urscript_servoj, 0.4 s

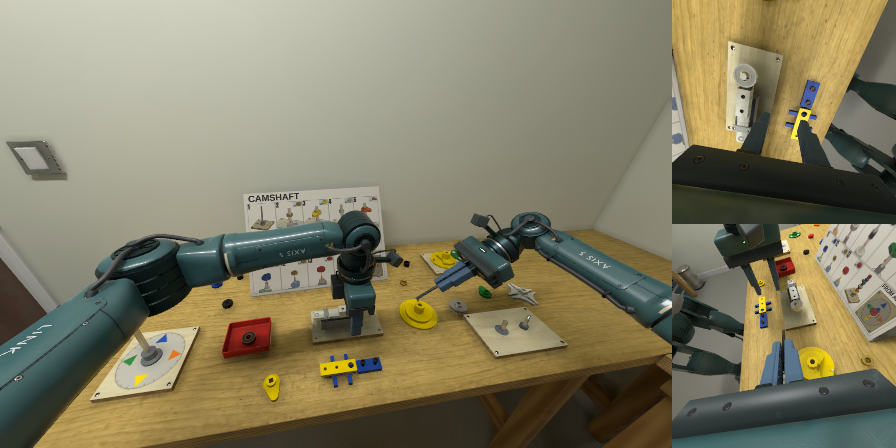R joints 65 54 -58 74 -53 88 -80, 500 -243 964, -12 81 -58, 99 14 -1, 4. L joints 86 7 -86 84 -94 94 -5, 446 -41 918, 0 0 -100, -99 -14 0, 40. Torso joints 354. Base. Camera 121 -1 1311, 89 -1 -46, -1 -100 0
servoj([1.1290, 0.9445, -1.0074, 1.2981, -0.9213, 1.5407, -1.3986]) # right
rq_move(245) # right
servoj([1.5036, 0.1204, -1.4964, 1.4724, -1.6451, 1.6326, -0.0877]) # left
rq_move(163) # left
set_torso([0.354])
set_base([0.000, 0.000, 0.0000])

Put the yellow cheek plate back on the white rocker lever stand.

rq_move(254) # right
servoj([1.4565, 0.2168, -1.5271, 1.6876, -1.6750, 1.6080, 0.0323]) # left
set_base([0.000, 0.000, 0.0002])
